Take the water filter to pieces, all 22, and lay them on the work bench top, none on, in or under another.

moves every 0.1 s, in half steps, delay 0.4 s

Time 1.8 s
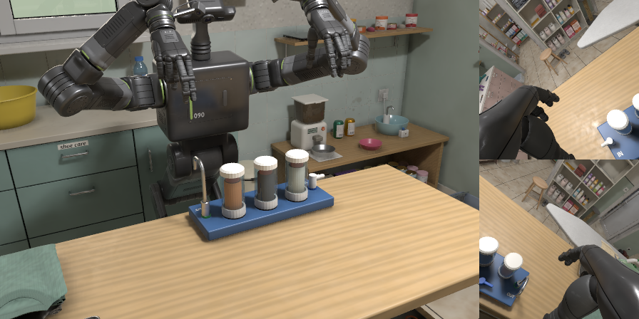C523 R464561498500600500543500410096t515488623i524605624m506606625r490540566l479539560e393560510 L547553521501600499458501591096t515512623i523395624m505394625r488435615l474421609e581557585

R497502499501500497500t500502501m500498500 L498502501r500500498
R493508495502500492500t500501500i500498501m500499500e475510504 L495510498l500500498e502500504
R486520487506500485500i500497501e454518511 L489518497
R481528481508500482500t500503501m500499500e439524517 L488520495e504498507
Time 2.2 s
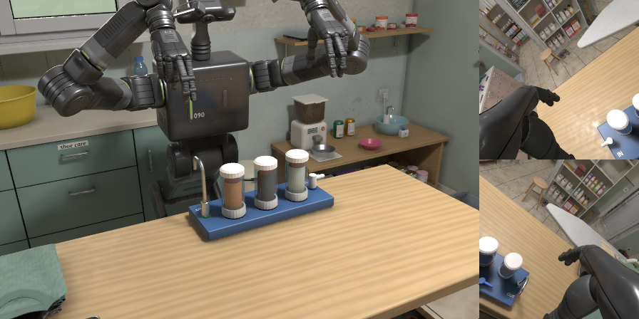C523 R464560498500600500543500410096t515488623i524605624m506606625r490540566l479539560e393560510 L547553521501600499458501591096t515512623i524395624m506394625r490460568l478461563e581557585

R475538475510500476500t500505501 L487524493e505496509
R471546468513500470500t500510502i500498500m500497500r500501499l500500499 L487524493e507492512
R467550465514500467500t500504500i500498500r500501500l501500500e422562533 L485530490e506494511
R465550465514500467500t500501500i500497500m500495500 L482536487e502494508
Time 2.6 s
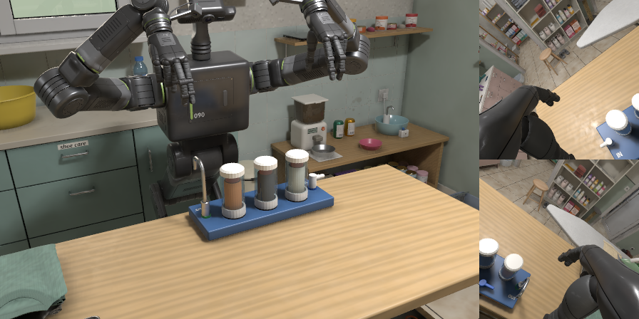C523 R464562496505600502543499410096t515489623i524603625m506605625r490540566l479539560e388562511 L546555521501600499458501591096t515512623i524395624m506394625r490460566l479461560e581557585

R469556464514500467500t500500499i500497500m500495500r500500501e433560541 L482542483e500496504
R475558463516500466500t500502500i500497500m500495500 L482540480e498494501
R484554470515500465500t500503500i500497500m500495500 L481540481
R490558478516500466500t500508501i500497500m500496500r500500499l500500499 L481548485e497512490
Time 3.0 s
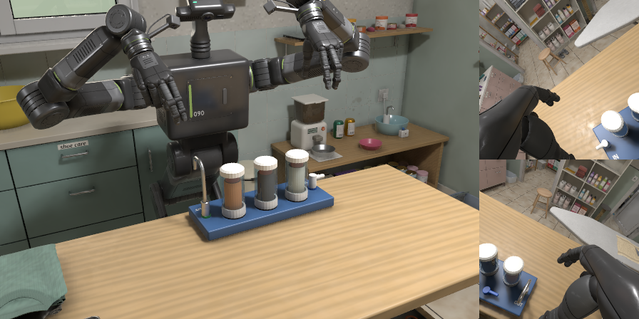C523 R459571490524596510543499410089t515497625i523600626m506603625r490540565l479539559e373571516 L543561519502600499458502591096t515512623i524395624m506394625r490460566l479461560e582556587

R496554484516500466500t500518501i500492501m500492500r500500497l500500498e459524543 L480548484
R500558487516500466500t500501500i501500500m501499500r500499500l499500500 L482548483e496518484
R500554491513502466500t500506500i500496500m500495500r500500499l500500499e464506542 L480540484
R504564495514502467500t500495499i500501499m500498500r500500502l500500501 L482548487
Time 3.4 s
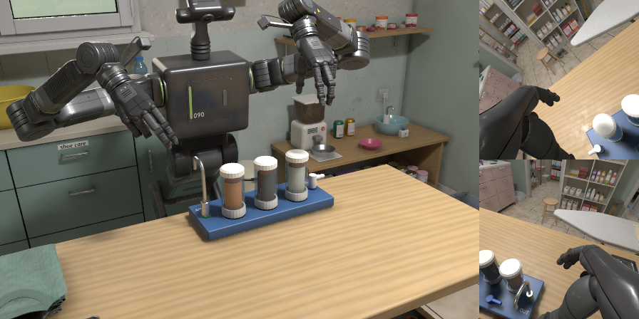C523 R455583483546587521543499410083t515498624i523596626m506597625r490540566l479539560e361582525 L539570514502600499458501591096t515512623i524395624m506394625r490460566l479461560e582556587

R506554494514500467500t500499499i500498499m500496500 L483532486
R505556497515500469500t500501500r500500501 L484530491
R505552497513500470500t500512499i500494500m500493499r500500498l500501499 L487524493
R504542495510502476500t500502500i500497500m500497500r499500500l501500500 L490518494
